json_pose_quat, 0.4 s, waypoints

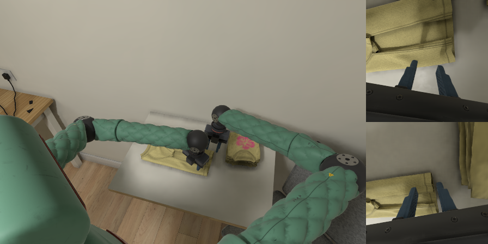R 756 -99 53, -15 11 -98, 10 -99 -13, 38. L 631 -55 64, 11 10 -99, -32 -94 -13, 38. Base. Camera 47 -284 1017, 62 29 -73, 38 -92 -4
{"right": {"position": [0.756, -0.099, 0.053], "rotation": [0.059, -0.994, -0.054, 0.074], "gripper": 0.038}, "left": {"position": [0.631, -0.055, 0.064], "rotation": [0.059, -0.984, 0.164, -0.046], "gripper": 0.038}, "base": [0.000, 0.000, 0.000]}

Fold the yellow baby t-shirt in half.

{"right": {"rotation": [0.059, -0.994, -0.053, 0.073]}, "left": {"position": [0.637, -0.108, 0.054], "rotation": [0.065, -0.995, -0.048, -0.066]}}
